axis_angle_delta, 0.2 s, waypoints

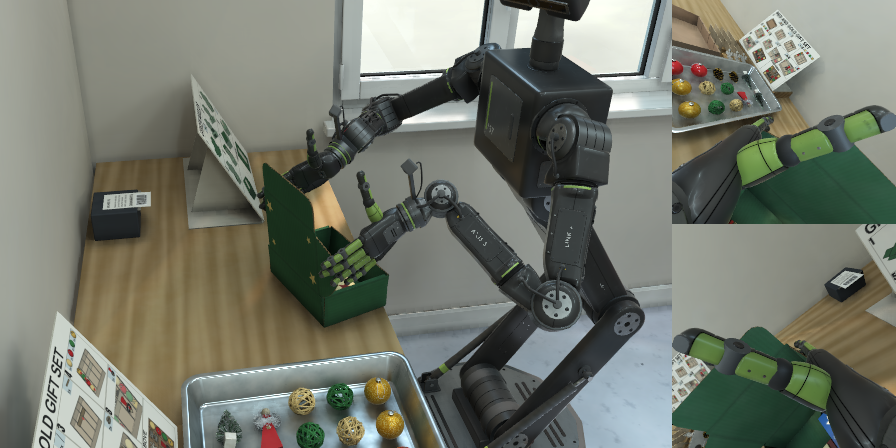R 546 16 1015, 29 90 -32, 88 -39 -28, 96, tips 122 2 32, 26 141 99, 6 142 113, -18 144 98, -38 123 85. L 507 168 1012, 74 -58 -33, -52 -81 27, 96, tips 122 -1 32, 26 -141 99, 6 -143 112, -18 -145 98, -38 -123 85. Base. Camera 802 1416 1791, -20 -84 -51, -98 22 2

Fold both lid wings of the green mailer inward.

right position: 0.0 0.1 0.0; rotation: 0.66 0.09 0.74 0.2; thumb: -0.1 -0.2 -0.2; index: 0.0 0.0 0.0; middle: 0.0 -0.1 0.1; ring: 0.0 0.0 -0.1; little: 0.1 -0.1 0.1
left position: -0.2 -0.4 0.0; rotation: -0.49 0.07 -0.87 0.2; gripper: 9.6; thumb: 0.0 0.1 0.0; index: 0.0 0.0 0.0; middle: 0.0 0.2 0.2; ring: 0.0 -0.3 -0.4; little: 0.0 0.0 0.0
base: 0.0 0.0 0.0
